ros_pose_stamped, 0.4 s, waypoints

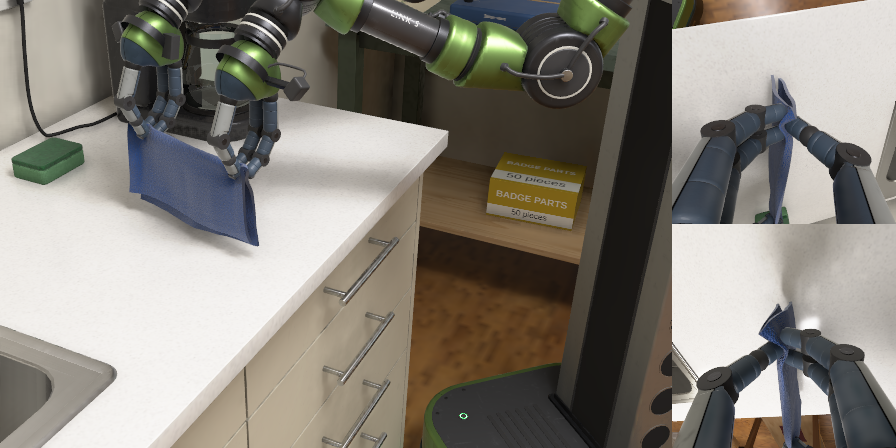R 760 -25 130, 15 9 -98, -84 -51 -18, 0, tips 0 -9 145, 12 5 146, -12 6 146. L 669 130 130, 15 9 -98, 84 51 17, 0, tips 0 9 145, 12 -6 145, -12 -5 146. Camera 882 1086 596, -29 -82 -49, -94 33 2
right_pose: {position: {x: 0.7602, y: -0.0247, z: 0.1297}, orientation: {x: -0.867, y: 0.490, z: -0.044, w: 0.077}}
right_gripper: {position: 0.0000}
right_thumb: {thumb_x: 0.0000, thumb_y: -0.0090, thumb_z: 0.1449}
right_index: {index_x: 0.0115, index_y: 0.0053, index_z: 0.1461}
right_middle: {middle_x: -0.0115, middle_y: 0.0062, middle_z: 0.1461}
left_pose: {position: {x: 0.6689, y: 0.1298, z: 0.1296}, orientation: {x: 0.491, y: 0.867, z: 0.076, w: 0.042}}
left_gripper: {position: 0.0000}
left_thumb: {thumb_x: 0.0000, thumb_y: 0.0093, thumb_z: 0.1452}
left_index: {index_x: 0.0115, index_y: -0.0063, index_z: 0.1454}
left_middle: {middle_x: -0.0115, middle_y: -0.0050, middle_z: 0.1460}

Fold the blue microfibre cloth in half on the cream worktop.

right_pose: {position: {x: 0.7421, y: -0.0358, z: 0.1152}, orientation: {x: -0.863, y: 0.487, z: -0.068, w: 0.116}}
right_thumb: {thumb_x: 0.0000, thumb_y: 0.0168, thumb_z: 0.1298}
right_index: {index_x: 0.0115, index_y: -0.0146, index_z: 0.1353}
right_middle: {middle_x: -0.0115, middle_y: -0.0148, middle_z: 0.1357}
left_pose: {position: {x: 0.6498, y: 0.1190, z: 0.1159}, orientation: {x: 0.488, y: 0.863, z: 0.115, w: 0.066}}
left_thumb: {thumb_x: 0.0000, thumb_y: -0.0176, thumb_z: 0.1290}
left_index: {index_x: 0.0115, index_y: 0.0122, index_z: 0.1365}
left_middle: {middle_x: -0.0115, middle_y: 0.0145, middle_z: 0.1359}
